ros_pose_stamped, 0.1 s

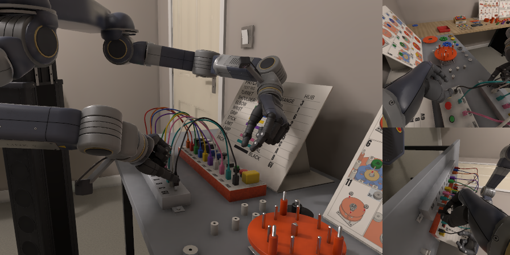R 385 -160 66, 64 45 -63, -57 82 0, 0, tips 15 37 124, 16 59 125, 7 45 63, -10 43 56, -22 41 51. L 548 -68 126, -47 -33 -82, -57 82 0, 10, tips 15 -29 124, 16 -65 125, 6 -43 74, -10 -40 66, -22 -39 59. Base. Camera 577 -738 316, -24 94 -22, 97 25 0
right_pose: {position: {x: 0.3850, y: -0.1600, z: 0.0655}, orientation: {x: -0.272, y: 0.860, z: 0.129, w: 0.411}}
right_gripper: {position: 0.0003}
right_thumb: {thumb_x: 0.0151, thumb_y: 0.0365, thumb_z: 0.1243}
right_index: {index_x: 0.0157, index_y: 0.0589, index_z: 0.1249}
right_middle: {middle_x: 0.0070, middle_y: 0.0447, middle_z: 0.0630}
right_ring: {ring_x: -0.0097, ring_y: 0.0427, ring_z: 0.0564}
right_little: {little_x: -0.0216, little_y: 0.0415, little_z: 0.0511}
left_pose: {position: {x: 0.5478, y: -0.0684, z: 0.1264}, orientation: {x: 0.287, y: -0.910, z: 0.090, w: 0.286}}
left_gripper: {position: 0.0100}
left_thumb: {thumb_x: 0.0153, thumb_y: -0.0291, thumb_z: 0.1241}
left_index: {index_x: 0.0156, index_y: -0.0647, index_z: 0.1250}
left_middle: {middle_x: 0.0063, middle_y: -0.0435, middle_z: 0.0740}
left_ring: {ring_x: -0.0101, ring_y: -0.0402, ring_z: 0.0656}
left_little: {little_x: -0.0217, little_y: -0.0394, little_z: 0.0593}
base: {forward: 0.0000, left: 0.0000, turn_left: 0.000}

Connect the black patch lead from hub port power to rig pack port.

right_pose: {position: {x: 0.3851, y: -0.1615, z: 0.0620}, orientation: {x: -0.272, y: 0.860, z: 0.129, w: 0.411}}
right_gripper: {position: 0.0000}
right_thumb: {thumb_x: 0.0156, thumb_y: 0.0453, thumb_z: 0.1222}
right_index: {index_x: 0.0168, index_y: 0.0501, index_z: 0.1221}
right_middle: {middle_x: 0.0069, middle_y: 0.0447, middle_z: 0.0628}
right_ring: {ring_x: -0.0098, ring_y: 0.0428, ring_z: 0.0563}
right_little: {little_x: -0.0213, little_y: 0.0415, little_z: 0.0510}
left_pose: {position: {x: 0.5478, y: -0.0685, z: 0.1264}, orientation: {x: 0.287, y: -0.910, z: 0.090, w: 0.286}}
left_gripper: {position: 0.0096}
left_thumb: {thumb_x: 0.0152, thumb_y: -0.0290, thumb_z: 0.1241}
left_index: {index_x: 0.0155, index_y: -0.0645, index_z: 0.1250}
left_middle: {middle_x: 0.0062, middle_y: -0.0439, middle_z: 0.0736}
left_ring: {ring_x: -0.0103, ring_y: -0.0401, ring_z: 0.0654}
left_little: {little_x: -0.0216, little_y: -0.0394, little_z: 0.0589}
